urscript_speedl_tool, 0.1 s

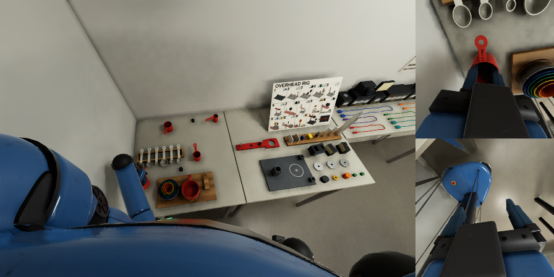R 230 754 -23, 0 100 0, 98 0 -21, 94. L -338 842 272, 0 100 0, 98 0 -22, 32. Base. Head 12 58. Camera 898, 0 85 53, 100 0 0

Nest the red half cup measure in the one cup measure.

speedl(in_tool([0.000, 0.000, 0.000, 0.00, 0.00, 0.00]), a=5) # right
rq_move(0) # right
speedl(in_tool([0.015, 0.016, -0.145, 0.00, 0.00, 0.00]), a=5) # left
rq_move(139) # left
set_base([0.000, 0.000, 0.00])
set_head([0.00, 0.00])
